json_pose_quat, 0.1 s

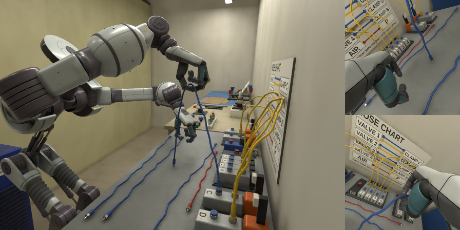R 862 -141 346, 13 -1 -99, 99 -9 13, 0, tips 23 50 134, 28 64 136, 9 56 78. L 773 80 73, 0 0 -100, -90 43 0, 13, tips 24 -35 133, 26 -82 135, 9 -54 93. Base. Camera 1027 -892 433, -30 93 -22, 95 32 1
{"right": {"position": [0.862, -0.141, 0.346], "rotation": [0.049, 0.738, 0.672, 0.046], "gripper": 0.000, "thumb": [0.023, 0.050, 0.134], "index": [0.028, 0.064, 0.136], "middle": [0.009, 0.056, 0.078]}, "left": {"position": [0.773, 0.080, 0.073], "rotation": [0.002, 0.532, -0.847, 0.000], "gripper": 0.013, "thumb": [0.024, -0.035, 0.133], "index": [0.026, -0.082, 0.135], "middle": [0.009, -0.054, 0.093]}, "base": [0.000, 0.000, 0.000]}

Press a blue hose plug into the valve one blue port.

{"right": {"position": [0.862, -0.140, 0.347], "thumb": [0.025, 0.057, 0.131], "index": [0.029, 0.058, 0.132], "middle": [0.009, 0.055, 0.079]}}
